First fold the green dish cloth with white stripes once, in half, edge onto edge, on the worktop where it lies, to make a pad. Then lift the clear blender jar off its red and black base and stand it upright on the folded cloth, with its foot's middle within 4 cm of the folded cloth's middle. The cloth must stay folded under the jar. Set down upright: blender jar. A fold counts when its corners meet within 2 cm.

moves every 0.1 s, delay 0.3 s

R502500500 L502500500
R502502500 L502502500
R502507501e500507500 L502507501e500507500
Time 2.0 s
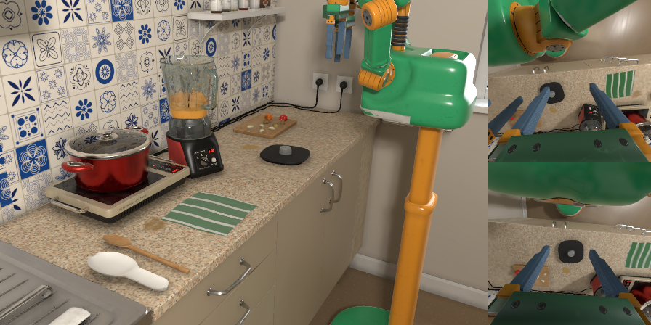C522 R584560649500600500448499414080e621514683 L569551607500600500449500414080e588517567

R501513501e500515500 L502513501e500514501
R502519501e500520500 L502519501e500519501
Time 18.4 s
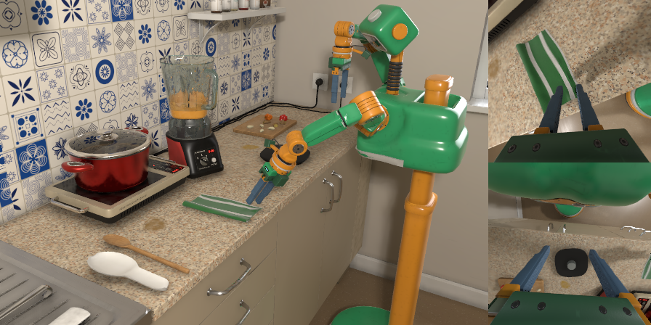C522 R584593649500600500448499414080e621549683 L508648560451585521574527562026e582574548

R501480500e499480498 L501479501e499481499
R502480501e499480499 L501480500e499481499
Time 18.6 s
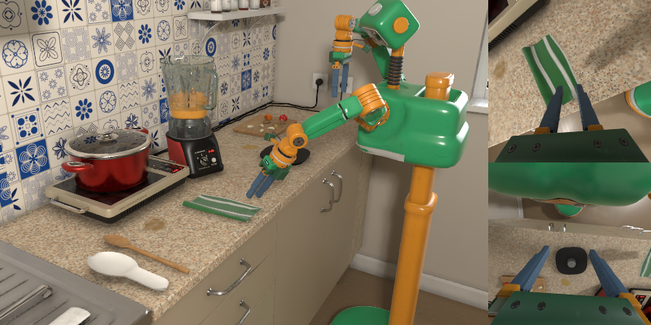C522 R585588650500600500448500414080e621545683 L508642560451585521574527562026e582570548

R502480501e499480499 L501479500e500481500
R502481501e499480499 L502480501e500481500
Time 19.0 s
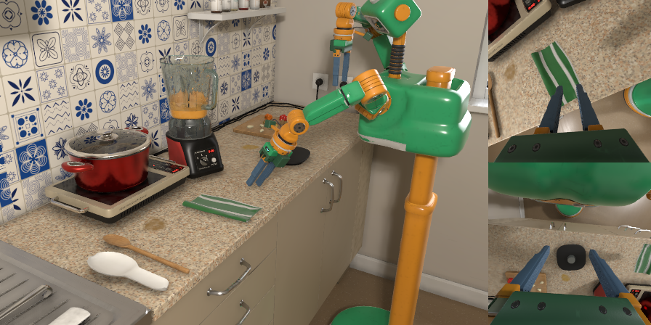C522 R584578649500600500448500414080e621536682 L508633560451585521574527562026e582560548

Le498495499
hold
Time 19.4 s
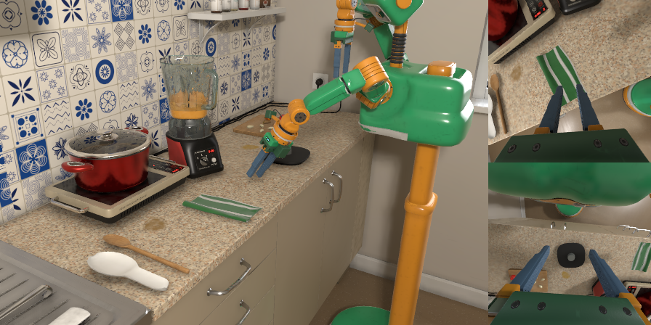C522 R585573649500600500448500414080e621527683 L508627560451585521574527562026e582552548

R502500501
L500494504
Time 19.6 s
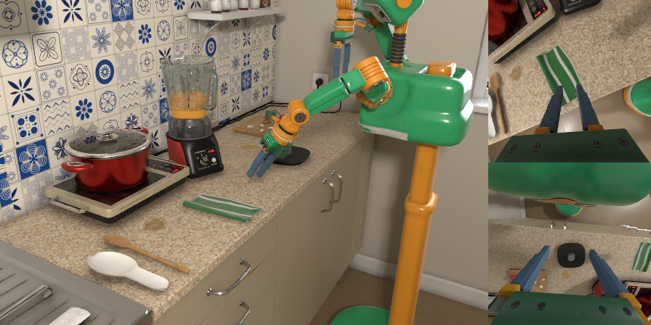C522 R584573649500600500448500414080e621527683 L508627560451585521574527562026e582552548

L498485511502500501500
L495476519505500501505
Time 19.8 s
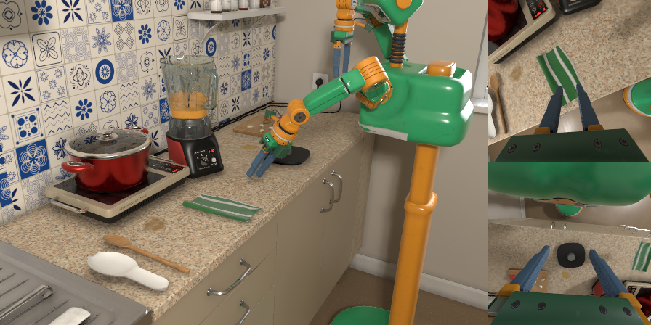C522 R584573649500600500448500414080e621527683 L508627560451585521574527562026e582552548

L492468526506500501500
L490462529507499501508
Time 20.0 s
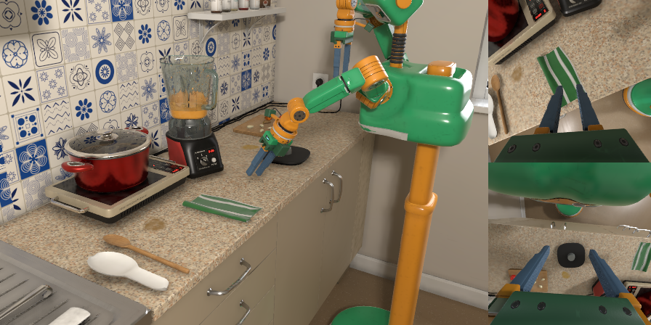C522 R584573649500600500448500414080e621527683 L507626561451584521574527562026e582552549

L490461531508499501500
L489460531508500501504
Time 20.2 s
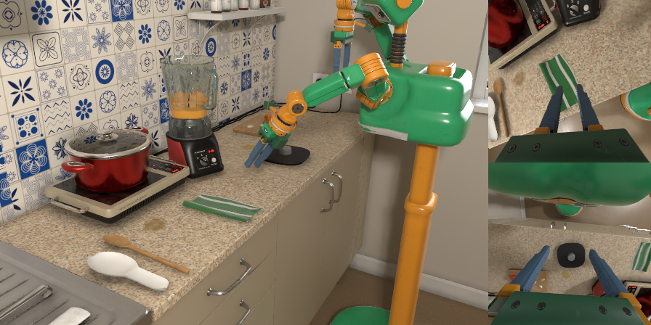C522 R584573649500600500448500414080e621527683 L506620566451583525573525563031e582550549

L489460531508500501500
L489460530508500501503
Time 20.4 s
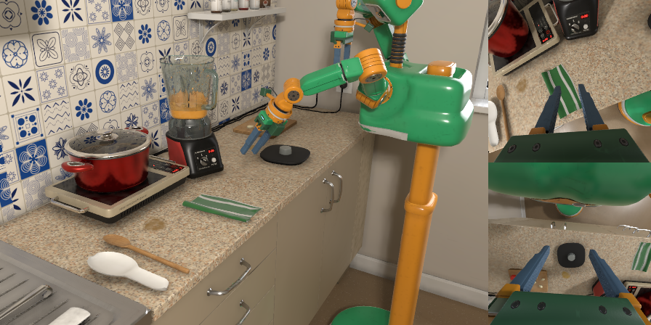C522 R584573650500600500448500414080e621527683 L503612572450582528573522565034e582548551

L489460530508500502500
L488459531509500502500
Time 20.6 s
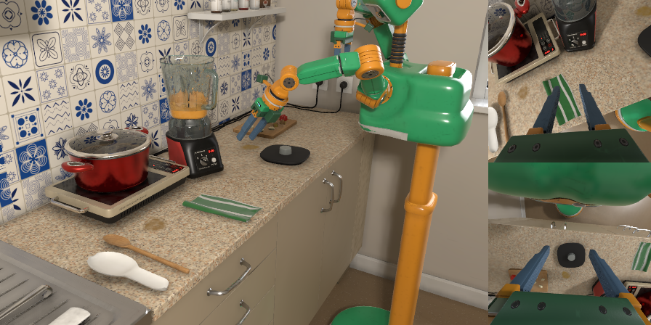C522 R584573650500600500448500414080e621527683 L501603579450580533573519566038e581546553

L487459530509500502500
L486460529509499502504
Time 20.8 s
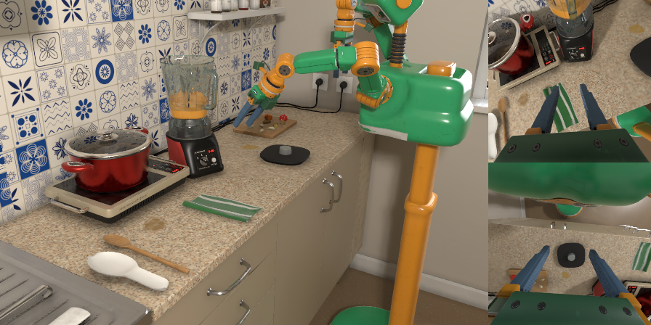C522 R584573649500600500448500414080e621527683 L498595586450579537573515567041e579544555

L484461529508499502500
L482460527508500502500
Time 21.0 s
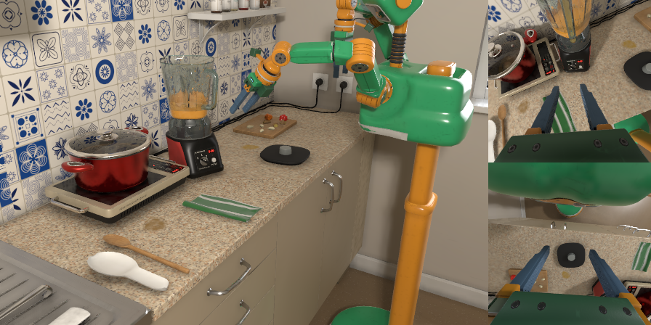C522 R584573649500600500448500414080e621527683 L496586593450576541573512567041e577542557

L479461526509500502500
L480466523508499502500
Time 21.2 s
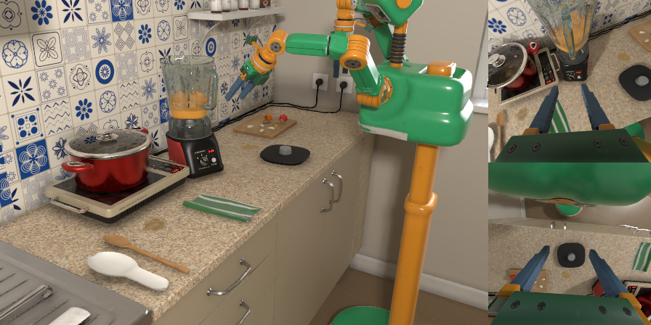C522 R584573649500600500448500414080e621527683 L493578599449573545573508568045e574541560

L483473517507499502500
L489481511
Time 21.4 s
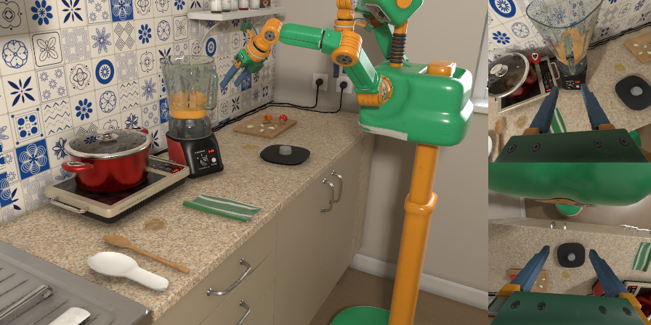C522 R584573649500600500448500414080e621527683 L488569606449571549573505568045e569539566

L496491505502500502500
hold
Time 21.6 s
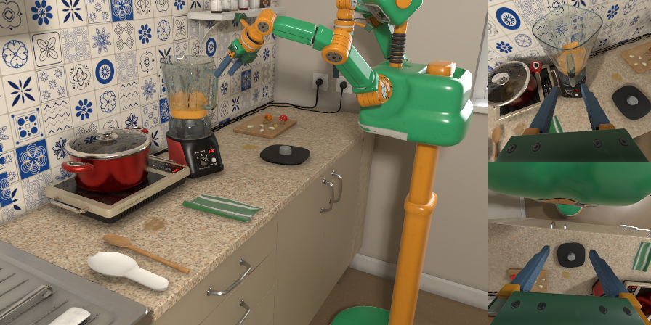C522 R584573650500600500448500414080e621527683 L484563611449568552573501569045e564539572

hold
hold
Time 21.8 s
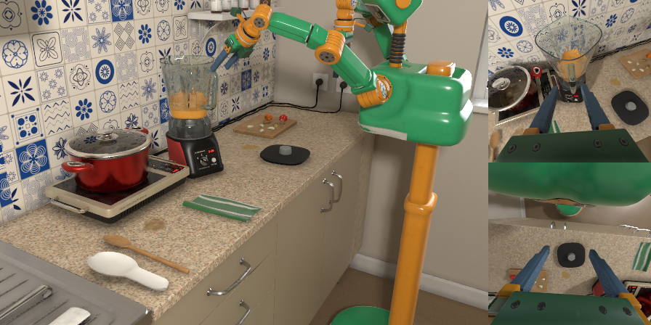C522 R584573650500600500448500414080e621527683 L482560613449567554573500569045e561540576

hold
hold
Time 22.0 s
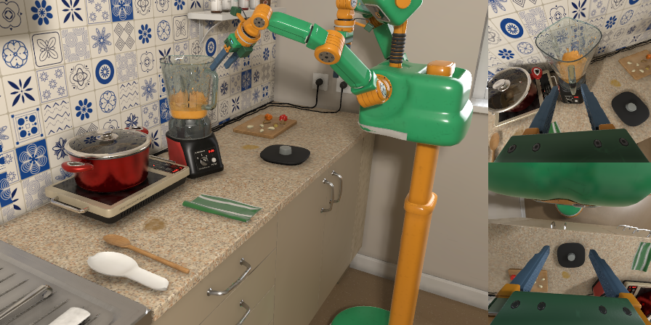C522 R584573649500600500448500414080e621527683 L482560613448566555573500569045e560540577

L502500501
hold
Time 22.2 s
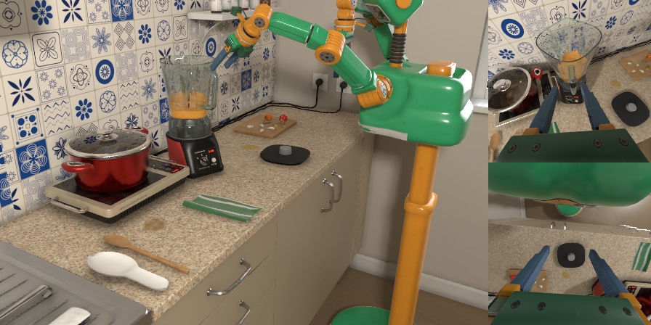C522 R585573649500600500448500414080e621527683 L482560613448566555573500569045e560540577

hold
L499510506
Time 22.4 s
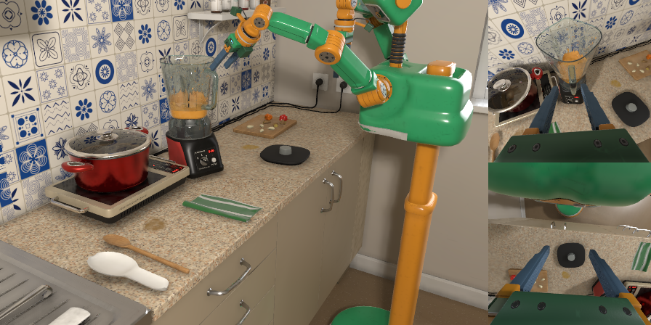C522 R584573650500600500448500414080e621527683 L482560613448566555573500569045e560540577

L494520513501499500495
L490524517
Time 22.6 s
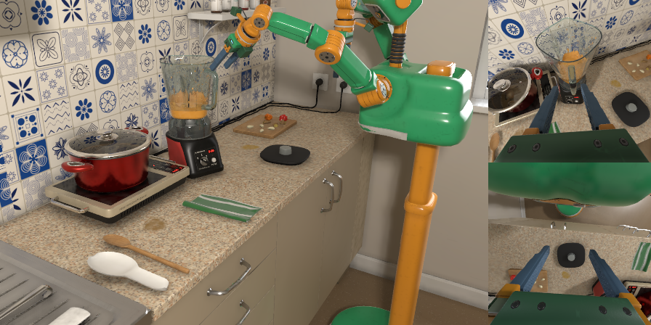C522 R584573650500600500448499414080e621527683 L482560613448566555573500569045e561540576

L488525518500499501495
L488523517
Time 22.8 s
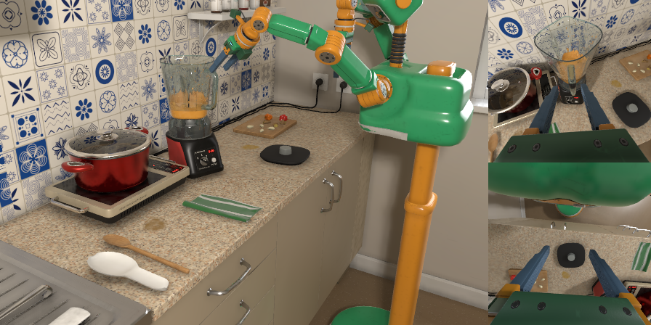C522 R585573649500600500448499414080e621527683 L481563615448566555573500569044e560540576

L489519515500499500495
L490516513
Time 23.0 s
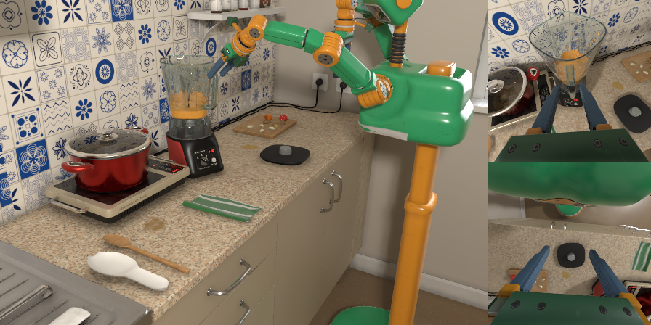C522 R584573649500600500448500414080e621527683 L478568618448566555572500569035e559541577

L491514512500500501500
L495508507
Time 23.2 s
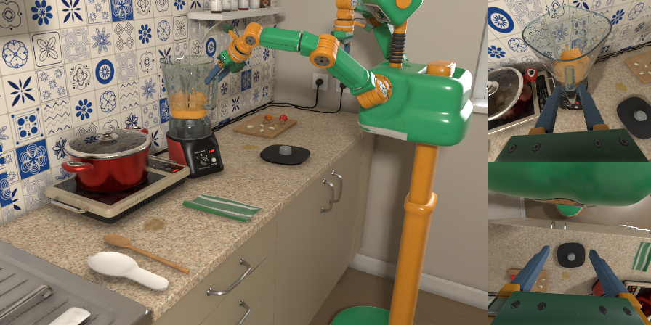C522 R584573650500600500448500414080e621527683 L475573622447566554572500570030e557542578

L499502503
hold
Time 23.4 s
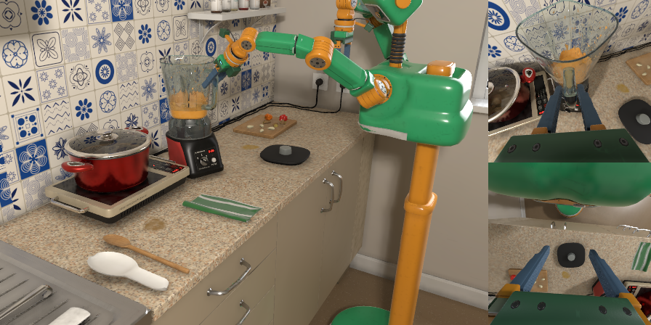C522 R584573650500600500448500414080e621527683 L472577625448566554571499570030e555544581

hold
hold
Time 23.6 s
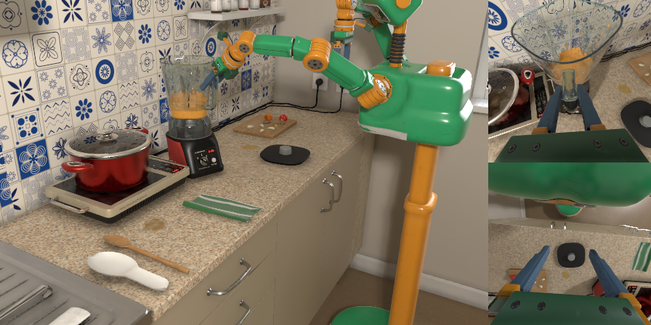C522 R584573650500600500448500414080e621527683 L471578626447566554571500570030e553546582

hold
L501500501
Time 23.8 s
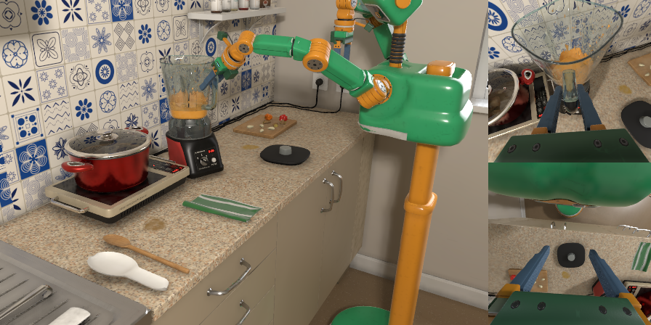C522 R584573649500600500448500414080e621527683 L471578626447565554571500570030e553546583

L500500503
L499499504
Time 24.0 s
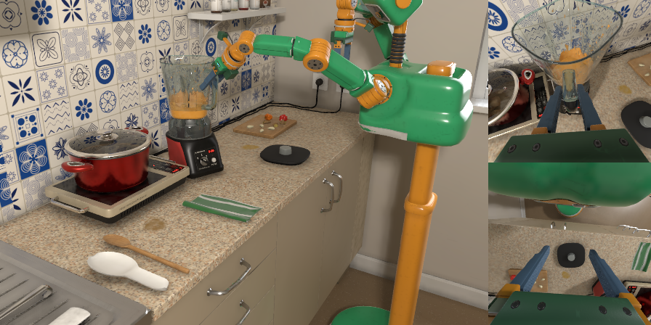C522 R584573649500600500448500414080e621527683 L471578626447565554571500570030e553546583

L498499504
L498499505
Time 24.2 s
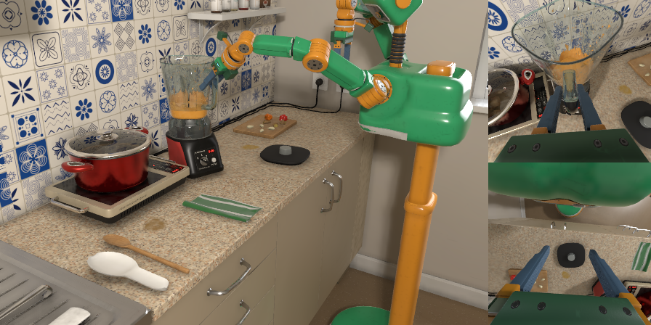C522 R584573649500600500448500414080e621527683 L471578626447565554571500570030e553546583

L498499505
L503499499
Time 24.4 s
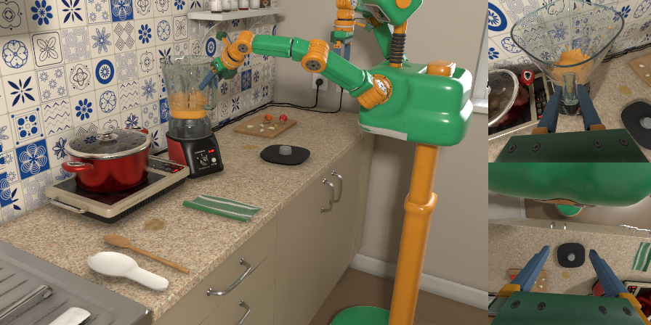C522 R584573649500600500448500414080e621527683 L470578627447565554571500570030e552547584

hold
hold
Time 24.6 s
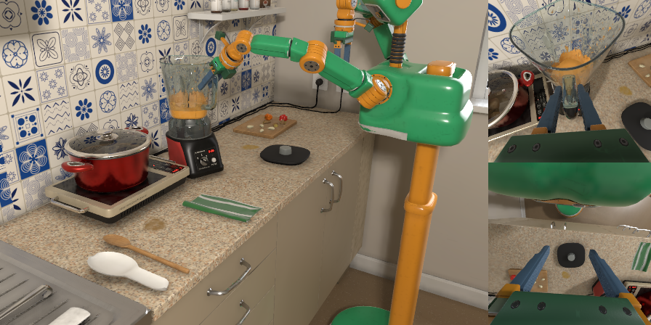C522 R585573649500600500448500414080e621527683 L469578628447566554572500570031e551548586

hold
hold
